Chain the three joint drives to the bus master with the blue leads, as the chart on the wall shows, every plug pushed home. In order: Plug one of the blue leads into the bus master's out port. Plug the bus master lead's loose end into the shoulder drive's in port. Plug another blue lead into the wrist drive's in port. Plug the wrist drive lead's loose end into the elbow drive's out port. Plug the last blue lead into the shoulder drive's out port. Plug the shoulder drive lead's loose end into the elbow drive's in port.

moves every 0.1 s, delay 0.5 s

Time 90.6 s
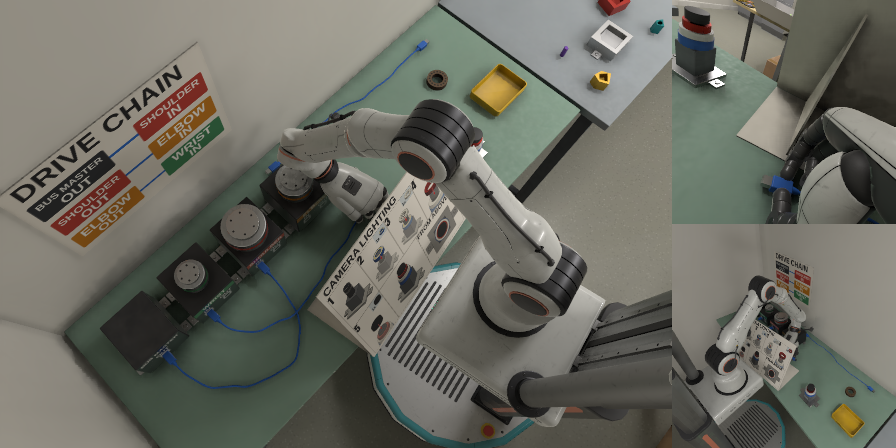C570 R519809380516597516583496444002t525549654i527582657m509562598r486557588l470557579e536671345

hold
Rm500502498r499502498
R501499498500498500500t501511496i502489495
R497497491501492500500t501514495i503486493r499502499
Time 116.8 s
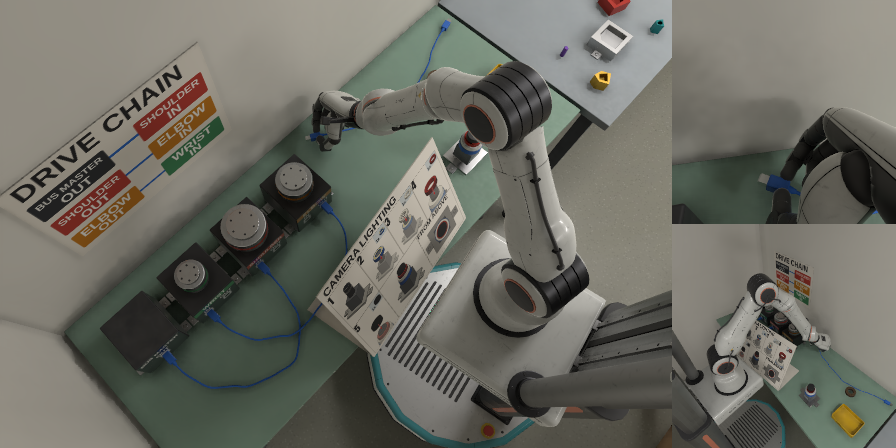C570 R487802420462590480475511596002t525548654i526581657m509562591r486558581l469558574e560659353

R508480487493501502500
R508478485493501502500
R509476481493501501500
R510476479494501500500
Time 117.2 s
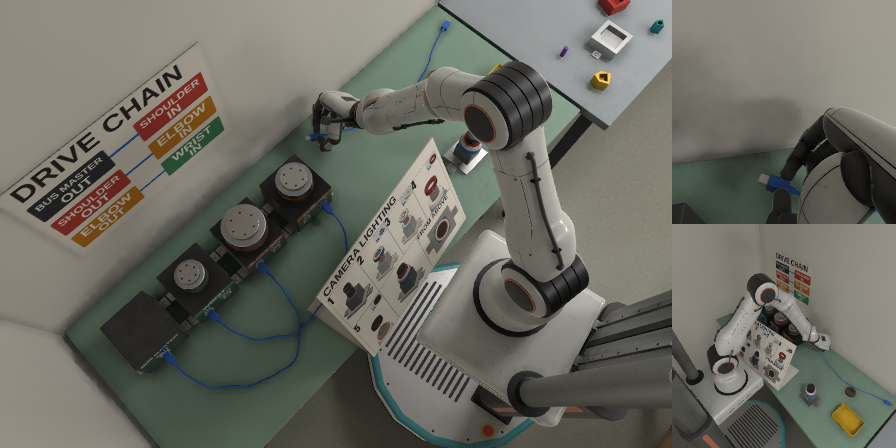C570 R487800419460589478475512596003t524549654i526581656m509563589r486561580l469559573e562657351

R509476477494502498500
R507478477495502497500
R506479478496503497500
R505481479496504496500
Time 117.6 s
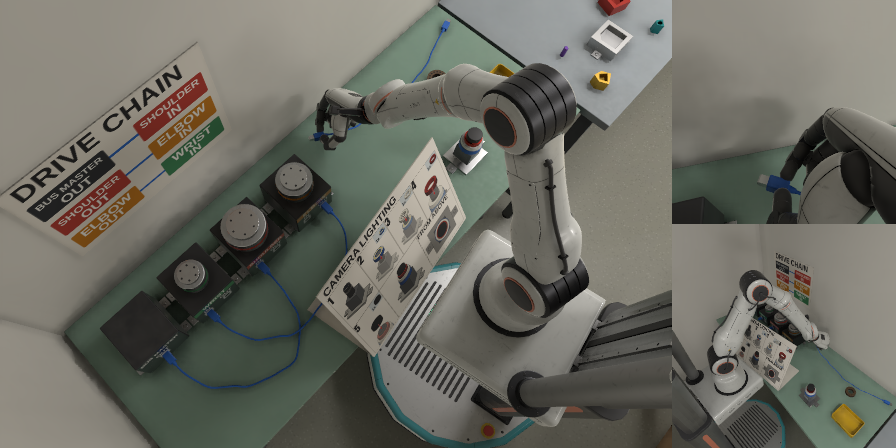C570 R490791413457585471476520595002t524549654i526582657m509564589r486561580l469559572e568652344

R503482479496505496500
R501482478496505496500
R499482476496505496500
R499481473496507495500
